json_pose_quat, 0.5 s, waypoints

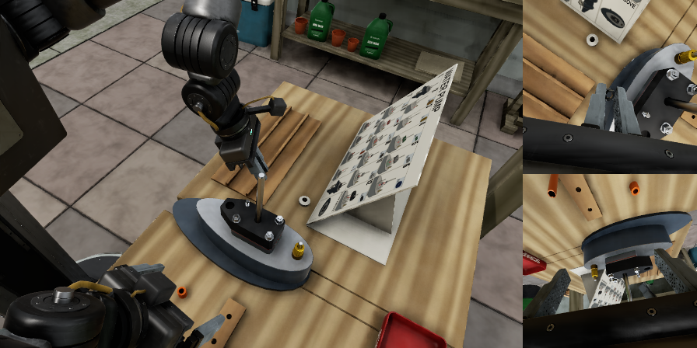R 468 -9 992, 17 56 -81, -96 29 0, 110. L 484 276 961, 41 10 -91, 22 -98 -1, 12. Base. Camera 602 -128 1468, -18 61 -77, 94 34 5
{"right": {"position": [0.468, -0.009, 0.992], "rotation": [0.249, -0.565, 0.764, 0.185], "gripper": 0.110}, "left": {"position": [0.484, 0.276, 0.961], "rotation": [0.027, -0.970, -0.107, -0.216], "gripper": 0.012}, "base": [0.000, 0.000, 0.000]}

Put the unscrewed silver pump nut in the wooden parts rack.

{"right": {"position": [0.469, -0.009, 0.992]}, "left": {"position": [0.527, 0.346, 0.878], "rotation": [-0.015, -0.973, 0.066, -0.221], "gripper": 0.000}}
